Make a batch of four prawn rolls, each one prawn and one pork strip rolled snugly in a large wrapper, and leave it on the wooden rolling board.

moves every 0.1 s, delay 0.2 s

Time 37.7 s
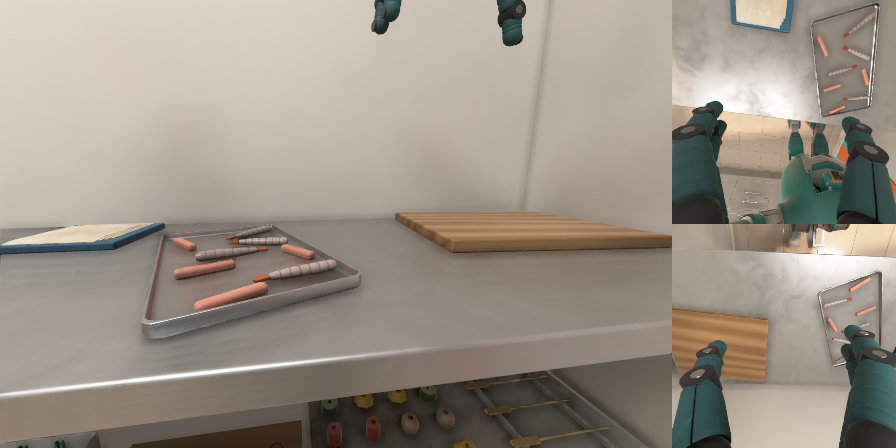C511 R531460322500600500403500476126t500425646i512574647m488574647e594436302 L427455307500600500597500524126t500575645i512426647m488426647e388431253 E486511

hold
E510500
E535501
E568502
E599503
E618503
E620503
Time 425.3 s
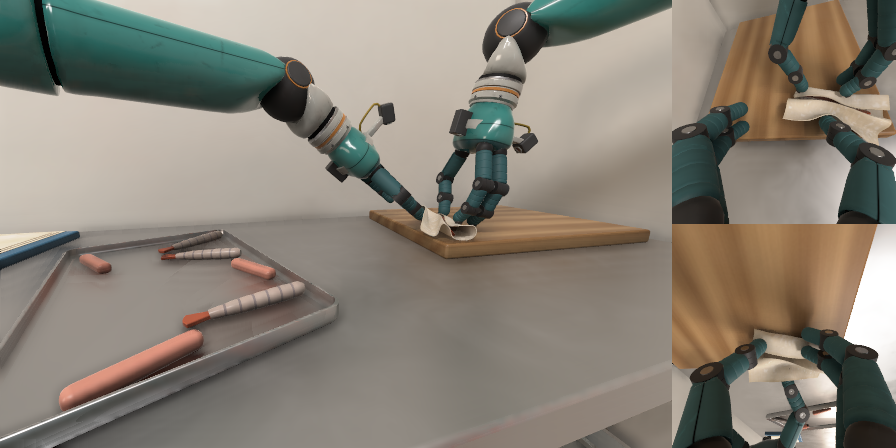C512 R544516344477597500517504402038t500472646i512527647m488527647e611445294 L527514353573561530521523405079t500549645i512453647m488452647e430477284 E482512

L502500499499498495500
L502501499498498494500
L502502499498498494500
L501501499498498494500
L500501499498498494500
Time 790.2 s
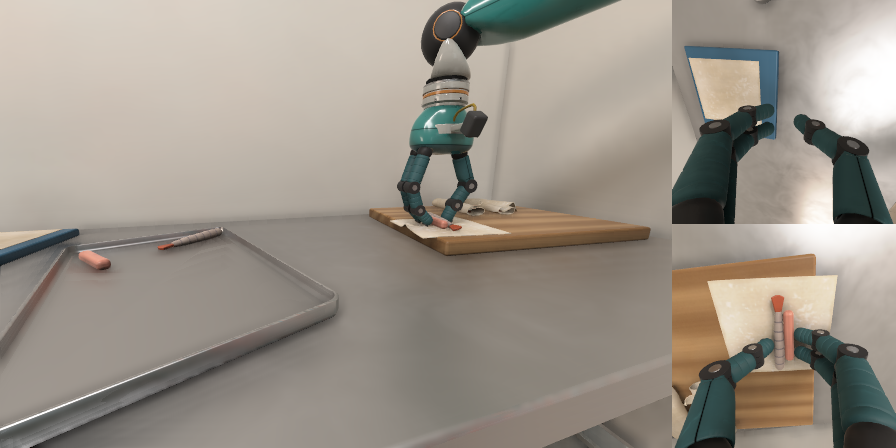C511 R537514349500600500402500482022t500480645i512519647m488519647e598440309 L395502302494598519529519406021t500520645i512481646m488482647e368445223 E482512

hold
hold
hold
hold
hold
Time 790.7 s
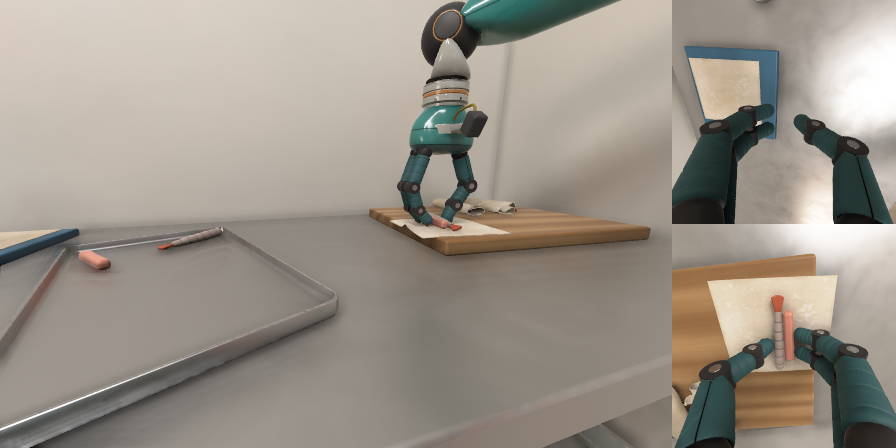C511 R537514349500600500402500482022t500480645i512519647m488519647e598440309 L395502302494598519529519406021t500520645i512481646m488482647e368445223 E482512

hold
hold
hold
hold
hold
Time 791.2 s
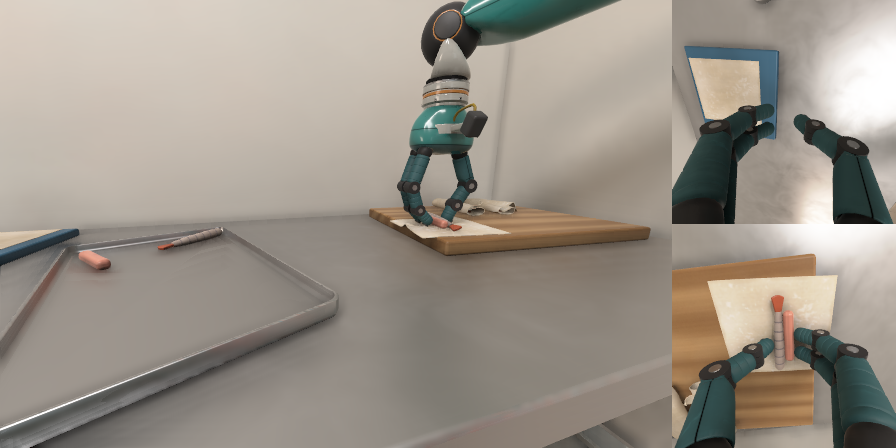C511 R537514349500600500402500482022t500480645i512519647m488519647e598440309 L395502302494598519529519406021t500520645i512481646m488482647e368445223 E482512

hold
hold
hold
hold
hold
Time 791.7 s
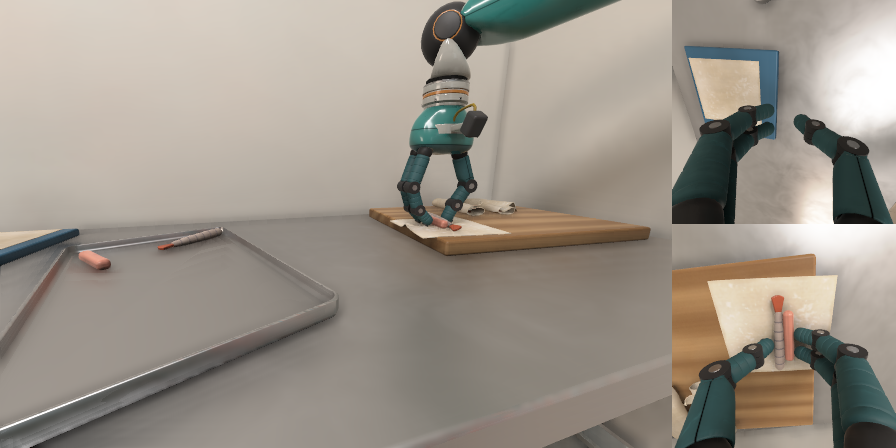C511 R537514349500600500402500482022t500480645i512519647m488519647e598440309 L395502302494598519529519406021t500520645i512481646m488482647e368445223 E482512

R501500499500499500500
R501500499500498500500
R501500499500497500500
R502500498500497500500
hold
hold
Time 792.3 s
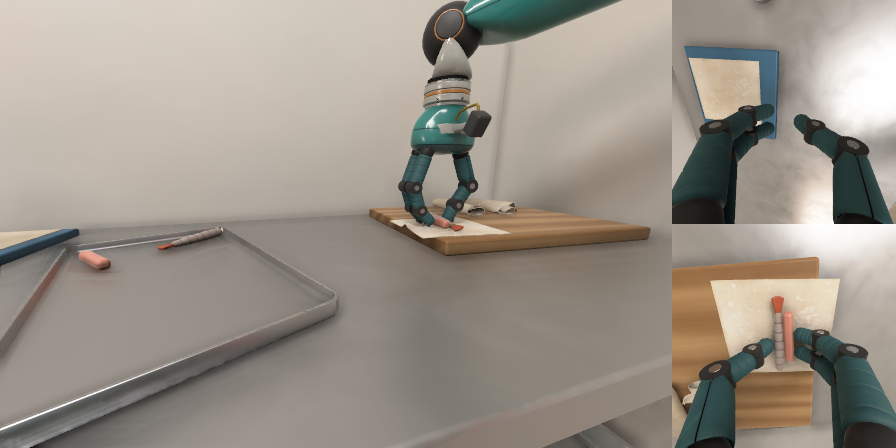C511 R538514348500600500402500479021t500480645i512519647m488519647e599440308 L395502303494598519529519406021t500520645i512481646m488482647e368445223 E482512

hold
Rt500497500i500503500m500503500
Rt500496500i500504500
Rm500503500
Ri500502500
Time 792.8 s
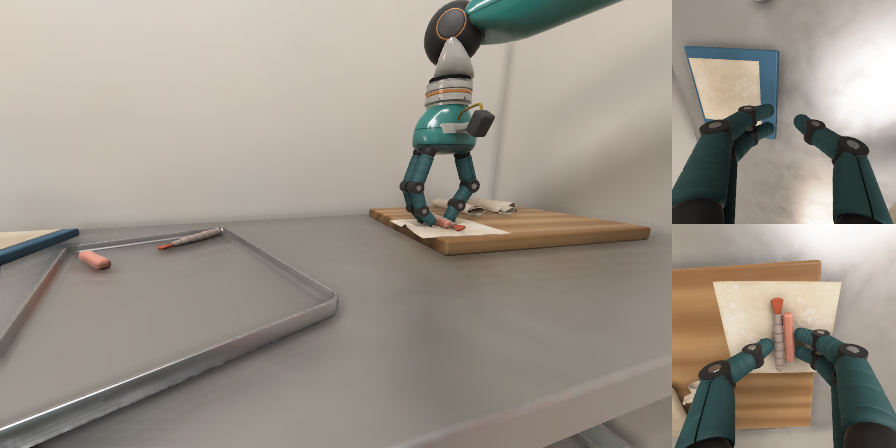C511 R538514348500600500402500478025t500478646i512521647m488521647e599440308 L395502302494598519529519406021t500520645i512481646m488482647e368445223 E482512

hold
R500499500
R500498499
R499496499
R499494500e498494499
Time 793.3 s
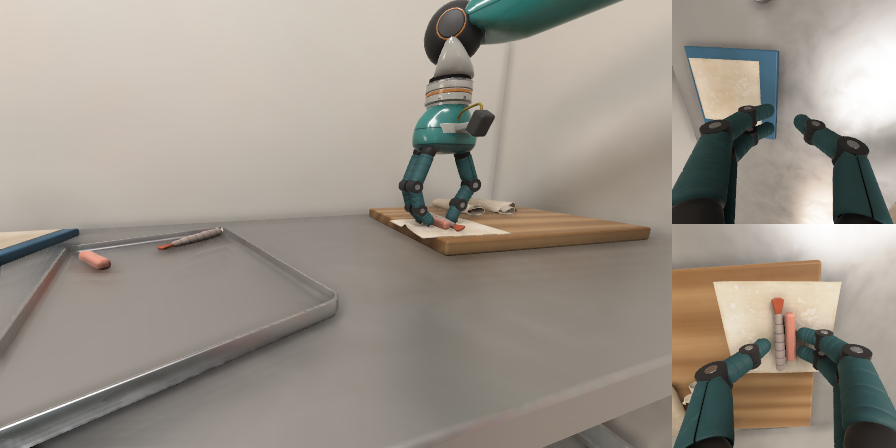C511 R538513348500600500402500478029t500476646i512523647m488522647e599440308 L395502302494598519529519406021t500520645i512481646m488482647e368445223 E482512

R498491500500500497500
R496489499501501494500
R493491498502501491500
R491493498503502489500
R493496499502502492500
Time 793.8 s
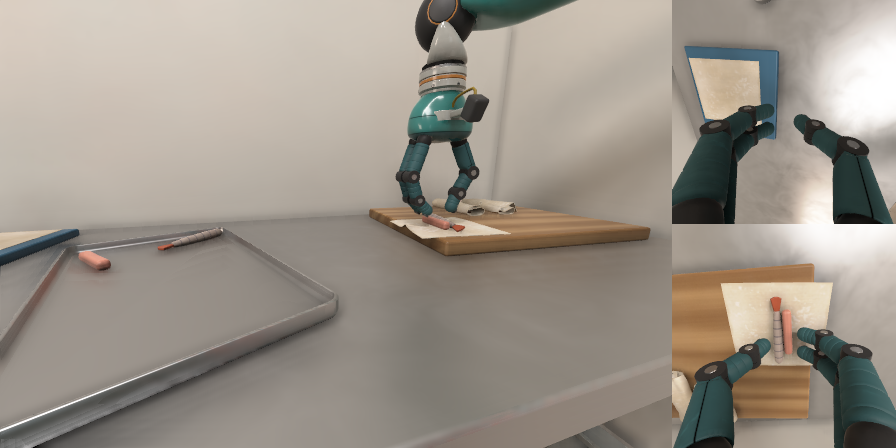C511 R537509348506600501402506479029t500476646i512523647m488522647e597437309 L395502302494598519529519406021t500520645i512481646m488482647e368445223 E482512

R498499499
hold
hold
hold
hold
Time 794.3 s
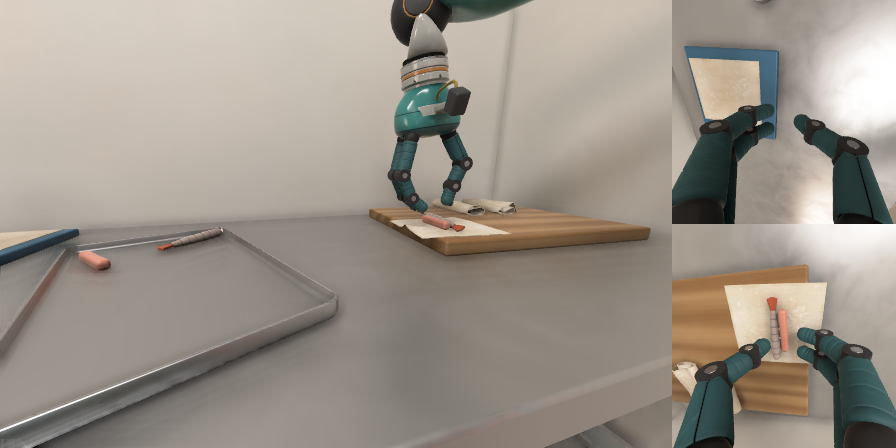C511 R535508347515599503403515481029t500476646i512523647m488522647e591435311 L395502302494598519529519406021t500520645i512481646m488482647e368445223 E482512

R498500500500500499500t500501500i500499500m500499500
R497500499500500497500t500507498i500494498m500494498
R495500498501500496500t500503500i500496500m500496500
R493500498501500496500t500507498i500495498m500494498
R492500498501500495500t500513495i500490497m500489497
R492501498501501494500t500502500i500499500m500498500
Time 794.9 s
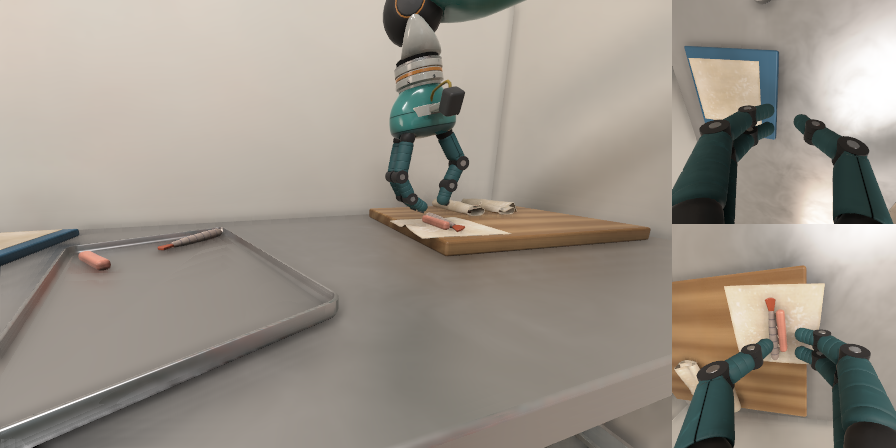C511 R533508347519598504404520482021t500480645i512519646m488518646e587434313 L395502302494598519529519406021t500520645i512481646m488482647e368445223 E482512

R492501498501501494500t500496502i500502502m500503502
R493502498501501494500
R493502497502500493500i500503501m500504501
R492502497502500493500
R492502497501501494500
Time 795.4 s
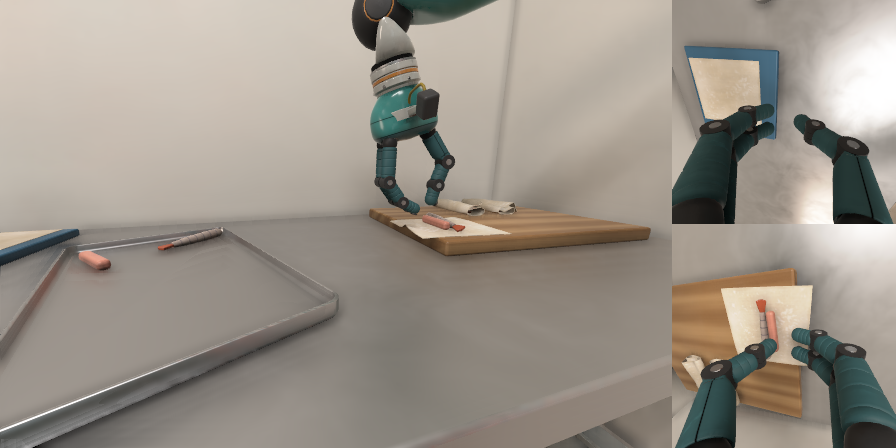C511 R529508345530595505406531483018t500482645i512517647m488517647e578434316 L395502302494598519529519406021t500520645i512481646m488482647e368445223 E482512

R493504498501501494500
R494505498501500493500
R494505498501500493500
R495505498501500494500
R495506499501500495500
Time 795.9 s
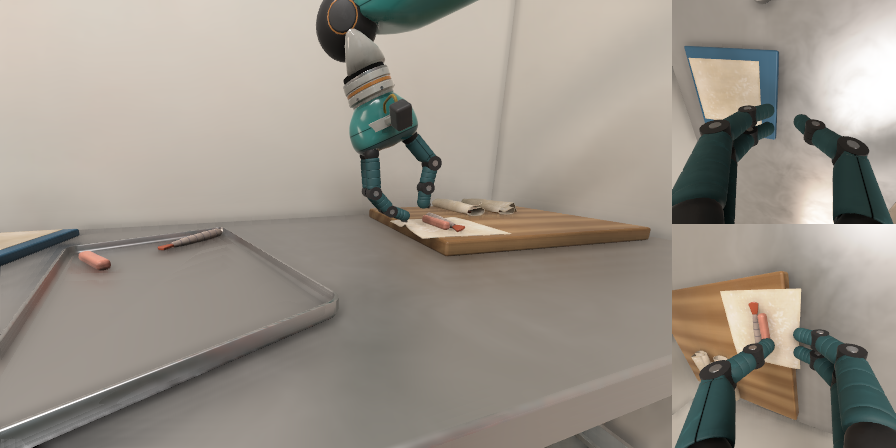C511 R526510344542590508411543485020t500481645i512518647m488518647e567434318 L395502302494598519529519406021t500520645i512481646m488482647e368445223 E482512

R497507499501500495500
R498507499501500495500
R499507500
R500507500500500498500e494501501
R502507501
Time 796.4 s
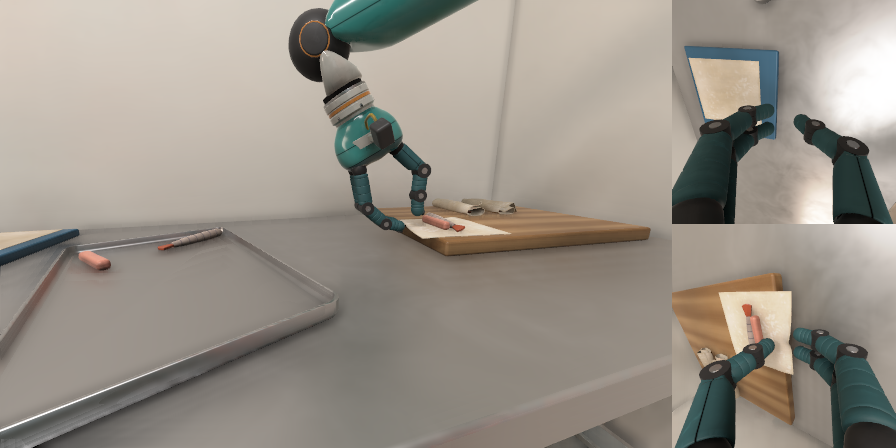C511 R524513343551586509416552486020t500481645i512518647m488518647e561436320 L395502302494598519529519406021t500520645i512481646m488482647e368445223 E482512

R504506502
R506504501
R507501501
R506500501
R504500500
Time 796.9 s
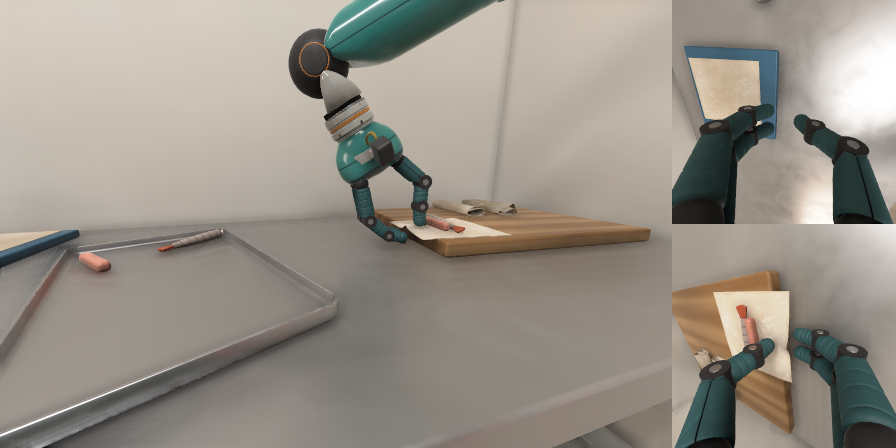C512 R526521340552585509416553486020t500481645i512518647m488518647e561441316 L394506299494598519529519406021t500520645i512481646m488482647e367449220 E482512

R502500500
hold
hold
R501500500
R502499500
hold
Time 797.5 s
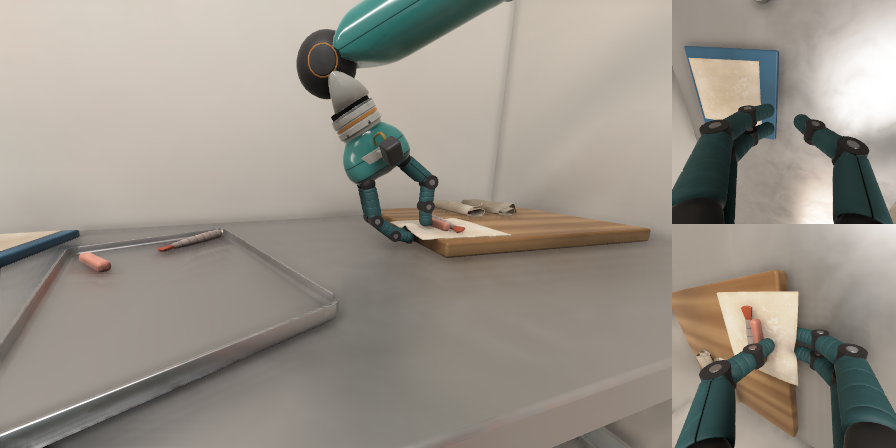C512 R527521340552585509416553486020t500481645i512518647m488518647e563441316 L394506299494598519529519406021t500520645i512481646m488482647e367449220 E482512

R501498500500500501500
R501497500500500502500
R500497500500500502500
R499497500499500502500
R499497500
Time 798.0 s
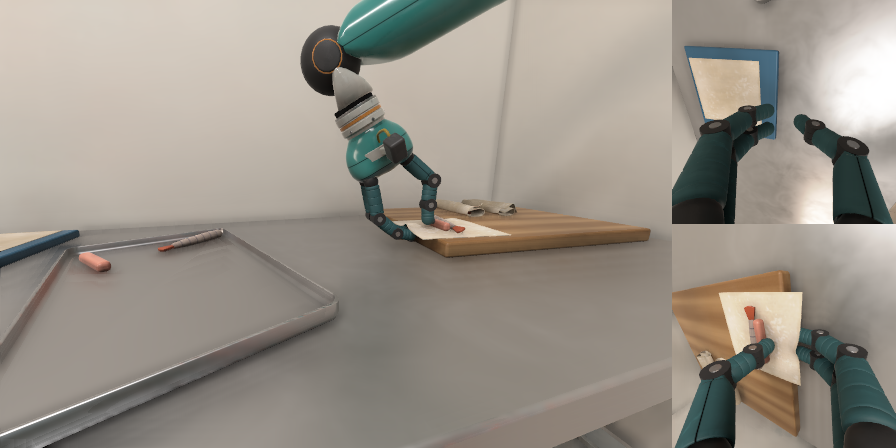C512 R528520340551586509416552486020t500481645i512518647m488518647e564441316 L394506299494598519529519406021t500520645i512481646m488482647e367449220 E482512

hold
hold
hold
Rt500505500i500495500m500495500
hold
Ri500495500m500495500
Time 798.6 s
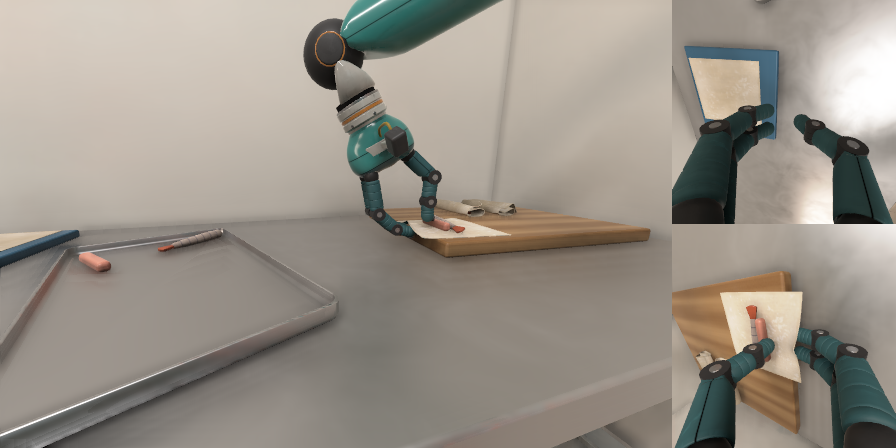C512 R528519340549587508415550485019t500481645i512518647m488518647e565440315 L394506299494598519529519406021t500520645i512481646m488482647e367449220 E482512

Rt500505500i500495500m500495500
Rt500505500i500495500m500495500
Ri500495500m500495500
Rt500505500i500495500m500495500
Rt500505500i500495500m500499500
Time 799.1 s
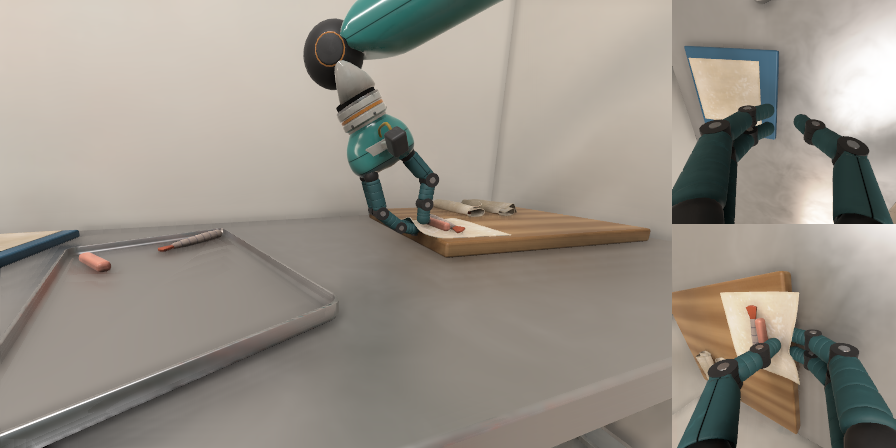C512 R528519340549587508415550485004t500489645i512510647m488511647e565440315 L394506299494598519529519406021t500520645i512481646m488482647e367449220 E482512

Ri500495500
Rt500505500i500494500
Rt500505500i500493499
R501500500t500505500i500493499
Rt500504498i500494497m500495498
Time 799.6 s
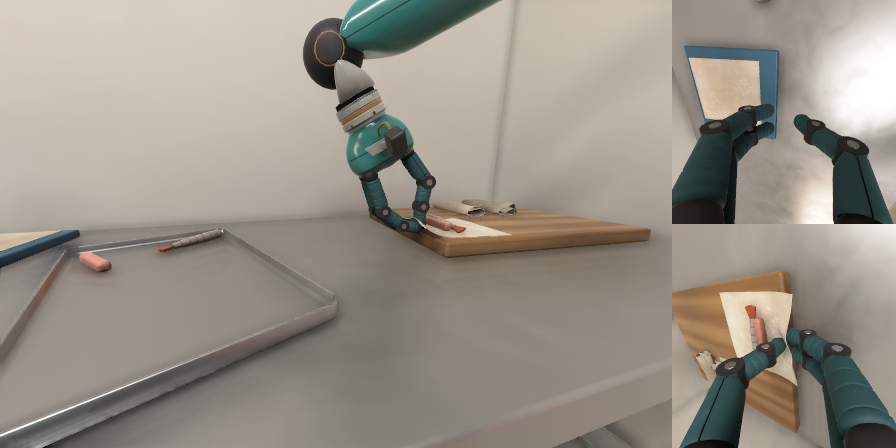C512 R527519340549587508415550485000t500494646i512507648m488510647e565440315 L394506299494598519529519406021t500520645i512481646m488482647e367449220 E482512

Rt500507496i500491496m500492497
Rm500492498
hold
hold
hold
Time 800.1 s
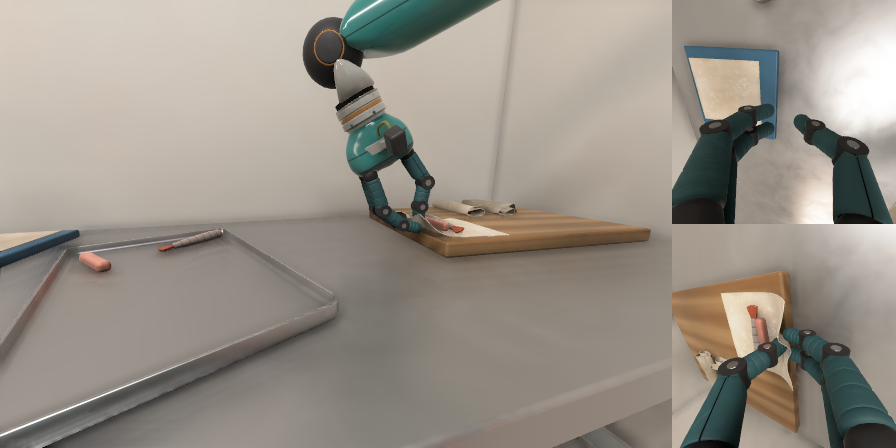C512 R527519340549587508415550485000t500495646i512507648m488507647e565440315 L394506299494598519529519406021t500520645i512481646m488482647e367449220 E482512

hold
R502500500500500501500
R502498500500501502500
R504496500500501504500
R505494501499500505500
R506493501498500507500
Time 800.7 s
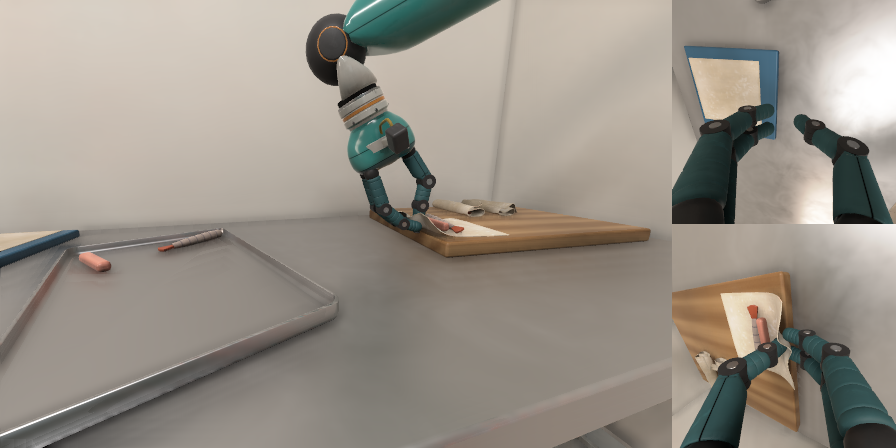C512 R528518340546589508413547486000t500496646i512507648m488508648e568440315 L394506299494598519529519406021t500520645i512481646m488482647e367449220 E482512

R505494500498500509500
R505495501498500511500
R506495502498500511500
R507495502498500511500e524498491
R507496501498500511500
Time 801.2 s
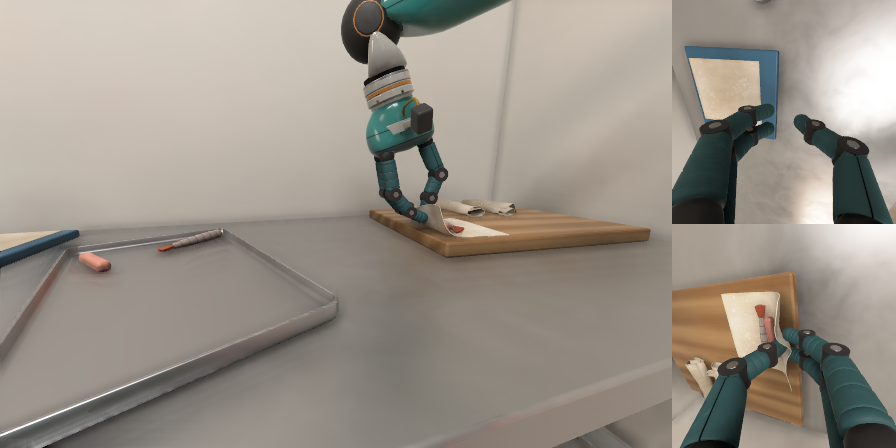C512 R530515341530595505406530484000t500495646i512507648m488507647e580439311 L394506299494598519529519406021t500520645i512481646m488482647e367449220 E482512

R507498501498500511500
R507500501498500511500
R507499501498500511500
R506498501498500511500
R507499501498500511500
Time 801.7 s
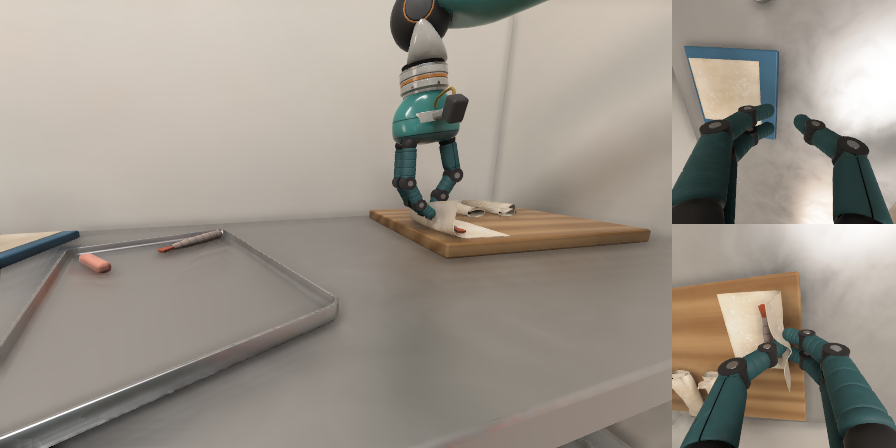C512 R533514341511599502402511484000t500495646i512507648m488507647e591440307 L394506299494598519529519406021t500520645i512481646m488482647e367449220 E482512

R507499501498500511500
R506500501499500511500
R506501501498500511500
R506501502498500511500
R506502502498500511500
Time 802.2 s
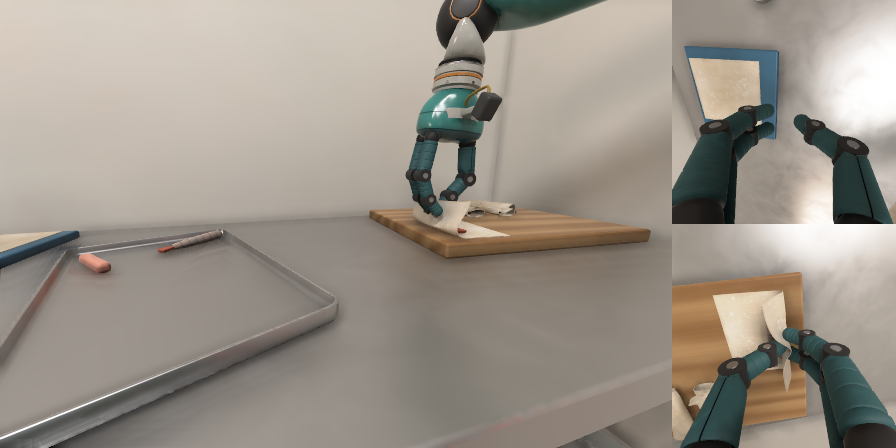C512 R537514341488599498402488483000t500495646i512507648m488507647e604444300 L394506299494598519529519406021t500520645i512481646m488482647e367449220 E482512

R507502501498500511500
R507502501498500510500
R505501500499500509500
R503500500499500507500
R502500500
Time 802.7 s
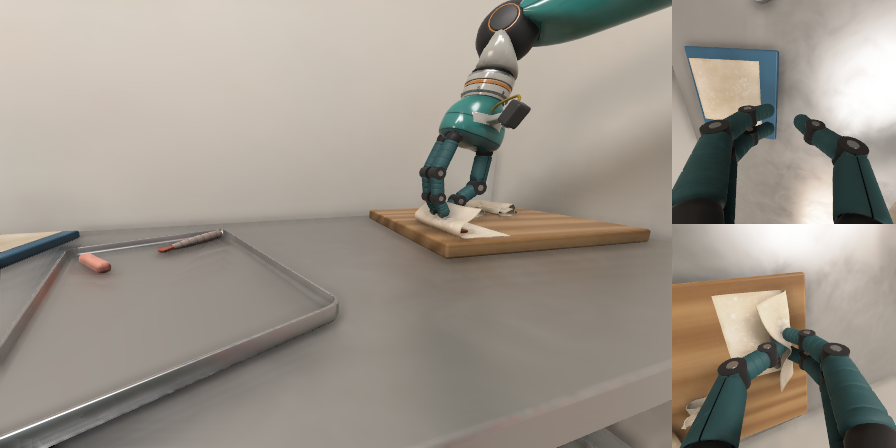C512 R540514342469595495407468484000t500495646i512507648m488507647e611447294 L394506299494598519529519406021t500520645i512481646m488482647e367449220 E482512

hold
hold
hold
R501500500
R503501501t500504498i500493497m500497498
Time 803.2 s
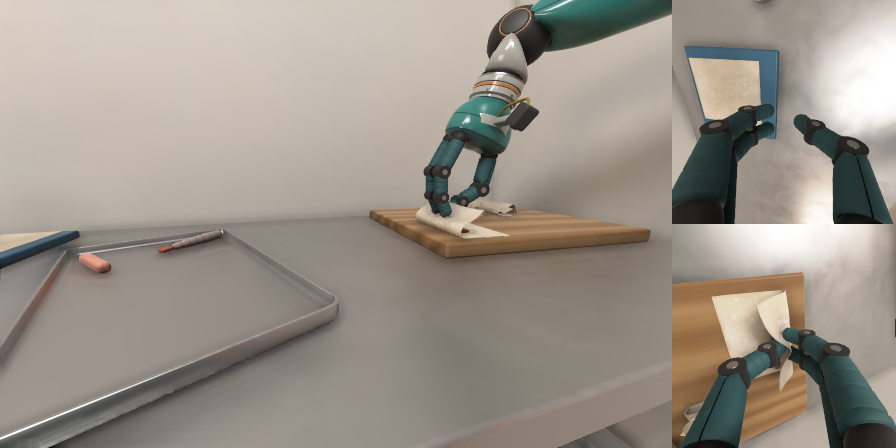C512 R540514342466594494407465484000t500495646i512507648m488507647e612447294 L394506299494598519529519406021t500520645i512481646m488482647e367449220 E482512

R504501501500500498500t500498499i500499498m500500499
R505501501501500496500t500494500i500503499m500503500
R505500502501500495500t500493500i500504499m500504500
R505501501501500494500i500505499
R504501501501500493500i500503500
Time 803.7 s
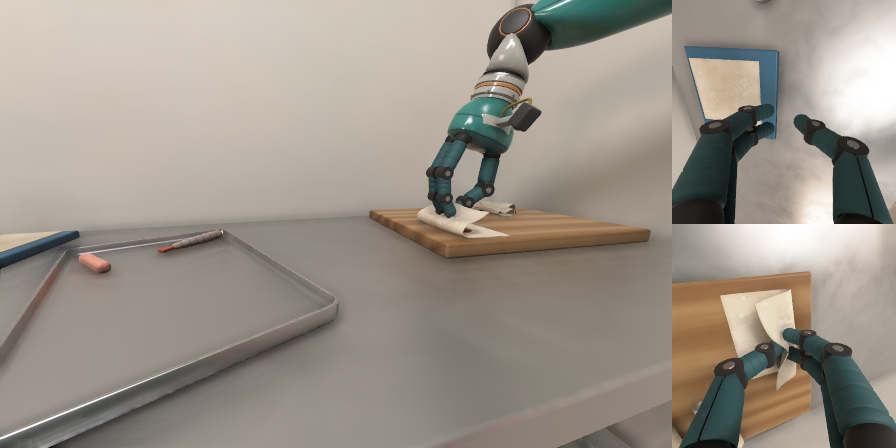C512 R542515343471595495406470484001t500491645i512508647m488509647e612447294 L394506299494598519529519406021t500520645i512481646m488482647e367449220 E482512

R503500501501500493500i500501500
R503499501501501495500
R502500500501500497500
hold
hold
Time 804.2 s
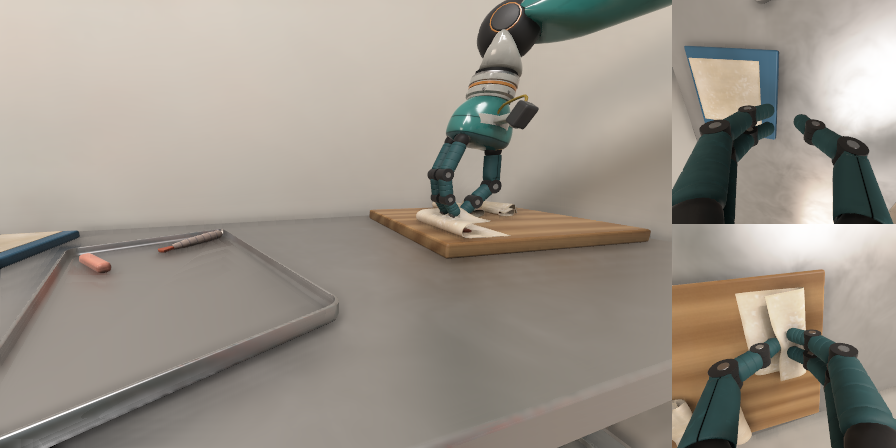C512 R544515343480598497403480484006t500488645i512511647m488511647e610447295 L394506299494598519529519406021t500520645i512481646m488482647e367449220 E482512

hold
hold
hold
hold
R501500501500500499500t500498500i500503500m500503500
R503500501500500498500t500493500i500507500m500507500
